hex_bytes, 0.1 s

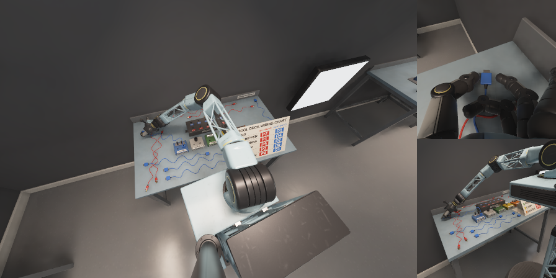R -570 999 708, -76 64 12, 17 2 98, 34, tips 0 -27 176, 30 126 155, 0 31 178, -30 -25 119. Camera 1878, 0 85 53, 100 0 0

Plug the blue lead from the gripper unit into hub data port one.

7F27FE80780A80D808C6B800800800800800800800800800800800800
